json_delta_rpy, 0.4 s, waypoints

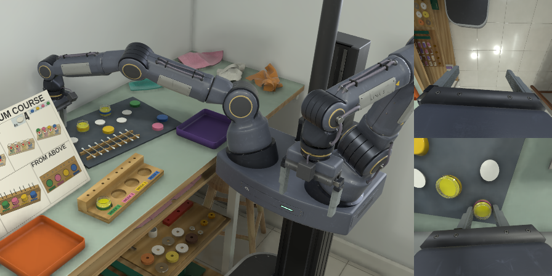R 323 -769 31, 0 0 -100, 99 16 0, 45. L 396 203 264, 0 0 -100, 0 100 0, 110. Base. Camera 1292 570 977, -69 -50 -52, -61 79 5

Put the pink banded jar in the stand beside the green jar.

{"right": {"position": {"x": 0.0, "y": 0.0, "z": 12.0}, "rotation": {"roll": -0.2, "pitch": -0.1, "yaw": 0.0}, "grip": 0.28}, "left": {"position": {"x": 0.2, "y": 0.1, "z": -0.1}, "rotation": {"roll": -0.1, "pitch": -0.1, "yaw": 0.0}}, "base": {"forward": 0.1, "left": 0.1, "turn_left": 0.0}}
